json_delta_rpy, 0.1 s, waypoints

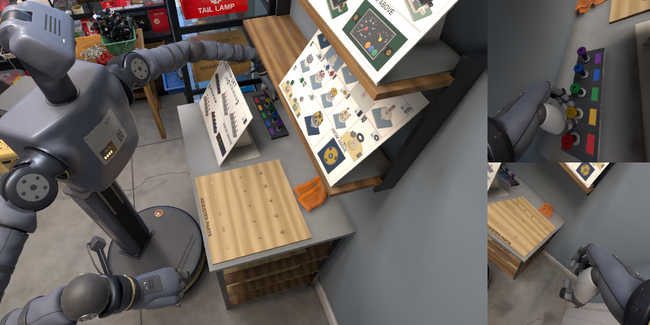R 441 -300 352, 0 0 -100, 76 65 0, 11, tips 17 28 107, 17 66 108, 6 43 74, -10 40 66, -21 39 60. L 418 696 66, -13 4 -99, -95 27 14, 20, tips 15 -29 124, 24 -64 125, 6 -64 125, -10 -42 57, -22 -42 51. Base. Camera 661 -401 1082, -19 55 -81, 95 31 -1

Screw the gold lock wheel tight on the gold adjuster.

{"right": {"position": {"x": 0.9, "y": 0.4, "z": -0.5}, "thumb": {"thumb_x": 0.0, "thumb_y": 0.1, "thumb_z": 0.0}, "index": {"index_x": -0.2, "index_y": -0.1, "index_z": -0.1}, "middle": {"middle_x": 0.0, "middle_y": 0.1, "middle_z": -0.8}, "ring": {"ring_x": -0.1, "ring_y": -0.1, "ring_z": 0.0}, "little": {"little_x": -0.4, "little_y": 0.0, "little_z": -0.7}}, "left": {"position": {"x": 0.6, "y": -0.4, "z": -0.4}, "rotation": {"roll": 0.1, "pitch": 0.2, "yaw": -5.7}, "grip": 0.05, "thumb": {"thumb_x": 0.4, "thumb_y": -6.3, "thumb_z": -1.5}, "index": {"index_x": -0.6, "index_y": 3.3, "index_z": -1.0}, "middle": {"middle_x": 0.1, "middle_y": 2.1, "middle_z": -0.6}, "ring": {"ring_x": -0.7, "ring_y": 0.1, "ring_z": -0.2}, "little": {"little_x": 0.3, "little_y": 0.0, "little_z": -0.1}}, "base": {"forward": 0.0, "left": 0.2, "turn_left": 0.0}}
